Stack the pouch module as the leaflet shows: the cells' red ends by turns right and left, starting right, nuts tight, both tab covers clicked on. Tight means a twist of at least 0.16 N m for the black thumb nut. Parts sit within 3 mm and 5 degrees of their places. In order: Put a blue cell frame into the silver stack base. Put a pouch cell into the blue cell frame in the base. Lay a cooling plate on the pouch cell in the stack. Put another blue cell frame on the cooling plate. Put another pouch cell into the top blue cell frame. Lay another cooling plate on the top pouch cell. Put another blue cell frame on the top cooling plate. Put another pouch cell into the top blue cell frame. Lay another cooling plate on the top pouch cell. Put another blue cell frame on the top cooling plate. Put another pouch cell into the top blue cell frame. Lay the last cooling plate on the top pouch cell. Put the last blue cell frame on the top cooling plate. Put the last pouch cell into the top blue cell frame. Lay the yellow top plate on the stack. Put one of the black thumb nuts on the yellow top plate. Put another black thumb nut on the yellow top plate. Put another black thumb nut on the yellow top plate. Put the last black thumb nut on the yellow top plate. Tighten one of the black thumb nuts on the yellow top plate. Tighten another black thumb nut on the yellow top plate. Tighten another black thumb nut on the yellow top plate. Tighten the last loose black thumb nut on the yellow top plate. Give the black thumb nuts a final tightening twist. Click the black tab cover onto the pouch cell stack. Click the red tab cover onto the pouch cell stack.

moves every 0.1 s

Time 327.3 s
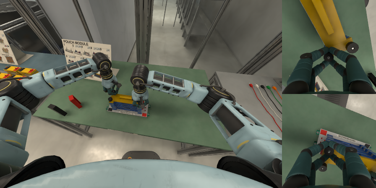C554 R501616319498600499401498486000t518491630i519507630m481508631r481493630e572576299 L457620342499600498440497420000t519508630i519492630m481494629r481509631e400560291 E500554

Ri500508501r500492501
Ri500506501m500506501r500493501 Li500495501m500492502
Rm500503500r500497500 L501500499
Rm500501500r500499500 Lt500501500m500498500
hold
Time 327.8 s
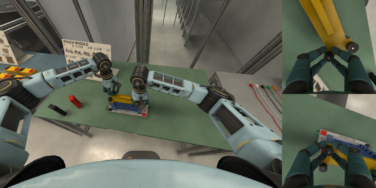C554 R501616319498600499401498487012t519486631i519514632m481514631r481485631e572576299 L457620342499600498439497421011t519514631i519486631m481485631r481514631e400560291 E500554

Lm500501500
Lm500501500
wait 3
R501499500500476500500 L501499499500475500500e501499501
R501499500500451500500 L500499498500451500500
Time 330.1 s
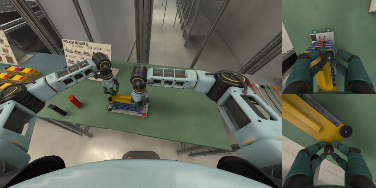C554 R496616322502600502584497554012t519486631i519514632m481514631r481485631e573561304 L455620344500600502518498598012t519514631i519486631m481486631r481514631e400565290 E500554

R501499499500423500500 L501499498500422500500
R501500499500422500500 L500500499500422500500e501502500
R502499499500422500500 L500500499500422500500
R501499499500422500500 L500500499500422500500
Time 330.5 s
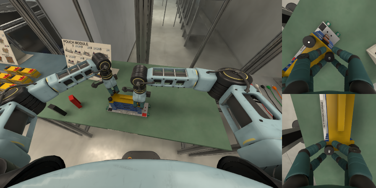C554 R496616320500600503512497599012t519486631i519514632m481514631r481485631e574559304 L455620343498600502435497576012t519514631i519486631m481486631r481514631e400567290 E500554

R501500499500423500500 L501499499500422500500
R500500499500423500500t500506500i500494500m500494500r500505500 L501499499500422500500t500495500i500505500m500506500r500494500
R501499499499423500500 L501499499500422500500
R501499499499426500500t500506500i500494500m500494500r500505500 L501499499500426500500t500495500i500505500m500506500r500494500
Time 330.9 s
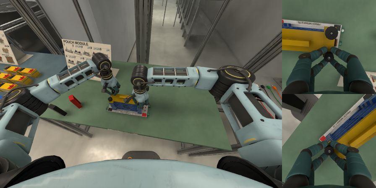C554 R498616318498600501432498573003t519491631i519510632m481510631r481489631e574557304 L455620342497600500400497499004t519510631i519490631m481490631r481510631e401569290 E500554

R501499499500446500500t500506500i500494500m500494500r500506500 L501499499500446500500t500495500i500505500m500506500r500494500
Ri500498500m500495500r500505500 Lt500495500i500505500m500501500r500495500
Rt500502499i500496498m500497499r500503499 L500499498500488500500t500497499i500504498m500505498r500496498
R500500498t500505497i500490495m500492496r500508496 Lt500494497i500510496m500512495r500490495
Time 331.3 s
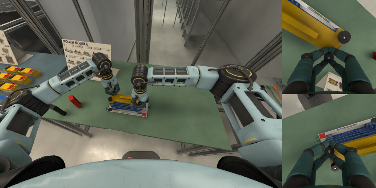C554 R500616318497600500410497544000t519495631i519508632m481506632r481493631e574556304 L456620342498600499407497463000t519506631i519493631m481492632r481506631e402570289 E500554

Rt500507496i500486493m500489494r500511494 Lt500490495i500516492m500518492r500484492
Rm500489494 Lt500489494i500518491m500520490r500482491
R501499498500500500500t500508496i500487494m500489494r500511495 L501499498r500485492
R501499498500504500500 L501499498500504500500t500489495m500516491
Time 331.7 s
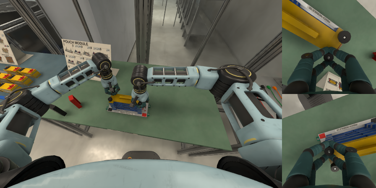C554 R500616318498600500410498544000t519495631i519507631m481505631r481494631e574556304 L456620341498600499407497463000t519505630i519494631m481496631r481503630e401570289 E500554

R501499498500524500500 L502499498500525500500
R501499498500548500500 L502499498500548500500
R501499498500566500500 L502499498500567500500
R501499498500574500500t500509496i500485493m500487493r500512494 L501499498500575500500
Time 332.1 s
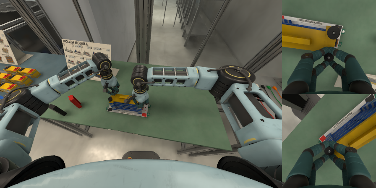C554 R498616318498600501444498583000t519495631i519506631m481506631r481494630e574557304 L455620342497600500401497513000t519505630i519494631m481497630r481504631e401569289 E500554

R501499498500576500500t500510495i500484492m500485492r500514493 L501499498500578500500
R501499498500577500500t499511495i500482491m500483492r500515492 L501500498500579500500
R501499498501577500500 L501500498500579500500
R501499498501578500500 L501499497500579500500
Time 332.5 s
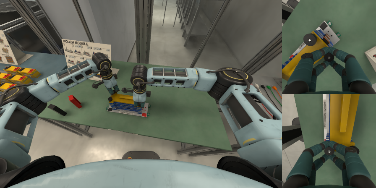C554 R496616320500600502527498596000t519495631i519506631m481505631r481494630e574559304 L455620343499600502447498585000t519505630i519494631m481497630r481506631e401567290 E500554

R501499498501578500500e500511498 L501499498500579500500
R501499499500578500500m500484491 L501499498500579500500
R501498499500577500500 L501499498500578500500
R502498498500577500500 L501499499501578500500
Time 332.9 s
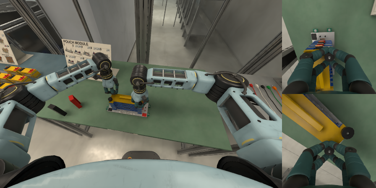C554 R496616322502600501591498541000t519495631i519506631m481505631r481494630e573562303 L455620344501600502532498595000t519505630i519494631m481496630r481507632e401565290 E500554

R502499498501578500500 L502499499501578500500
R502499498501578500500 L502498498501578500500
R502499498500578500500m500484491 L501498499500578500500
R502499498500577500500 L501498499500579500500
